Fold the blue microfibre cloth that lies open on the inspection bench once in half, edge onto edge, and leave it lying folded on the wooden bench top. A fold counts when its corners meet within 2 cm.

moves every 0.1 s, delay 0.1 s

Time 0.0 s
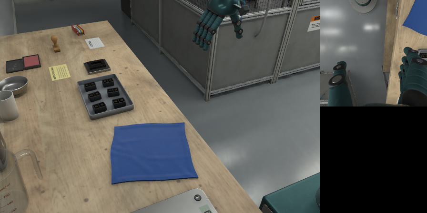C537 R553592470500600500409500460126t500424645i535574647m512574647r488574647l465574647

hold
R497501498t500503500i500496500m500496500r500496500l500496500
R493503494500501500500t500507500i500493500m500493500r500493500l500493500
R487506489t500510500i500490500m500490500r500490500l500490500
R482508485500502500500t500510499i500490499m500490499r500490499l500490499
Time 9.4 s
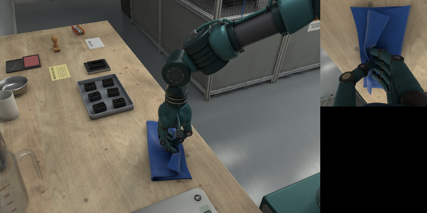C537 R513646405496600500400496491000t500489643i535500645m512506647r488506647l465500645

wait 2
Ri500501500m500495498r500496498
R501500500t500498500i500510502m500504500r500505500l500510502
Rt500483501i500520502m500516500r500520500l500520502
R502499500t500475501i500532501m500521499r500525500l500532501
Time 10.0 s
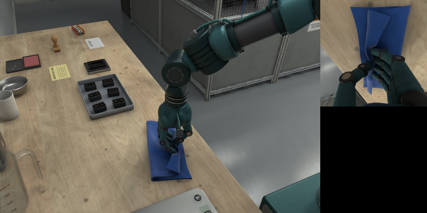C537 R513646405497600500400497491000t500489643i535502645m512507647r488506647l465501645

Rt500475501m500525499
R502498501t500483500r500515500
R503498501i500509500r500509500l500509500
R505496501
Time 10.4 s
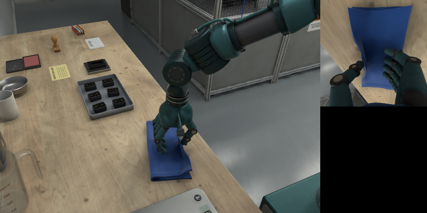C537 R514646405497600500400497491048t500466645i535532646m512533647r488532647l465532647

R508493500500500501500
R512489500500500502500
R517482498501500504500
R520475497502500506500
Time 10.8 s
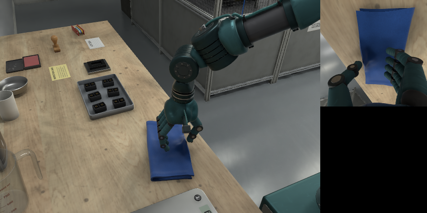C537 R517643405495600500400495491054t500463644i535535647m512535646r488535647l465535647

R523469496502500508500
R525467496502500509500
R525470495502500508500
R522475495502500507500
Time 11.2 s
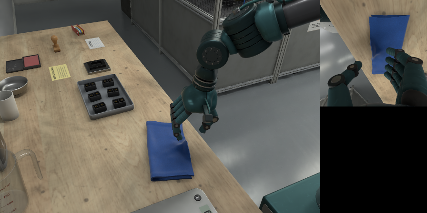C537 R527630404483599503402483491054t500463644i535535647m512535646r488535647l465535647

R516482496501500505500
R511487497501500503500
R505494499
hold
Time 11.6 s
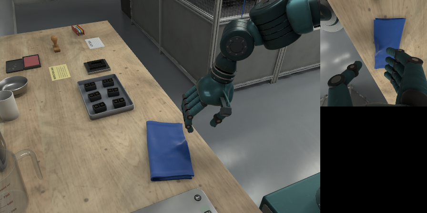C537 R533623402477597505403477491054t500463644i535535647m512535646r488535647l465535647

R500500500500500500500
hold
hold
hold
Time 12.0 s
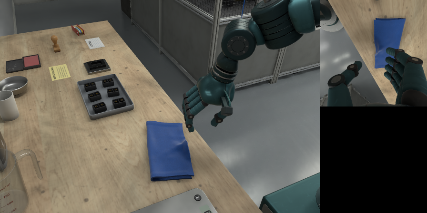C537 R533623402477597505403477491054t500463644i535535647m512535646r488535647l465535647

hold
hold
hold
hold
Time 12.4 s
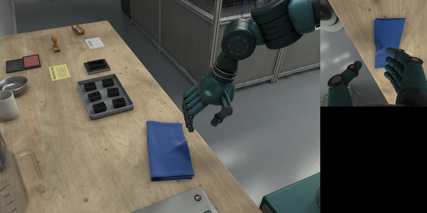C537 R533623402477597505403477490054t500463644i535535647m512535646r488535647l465535647

done
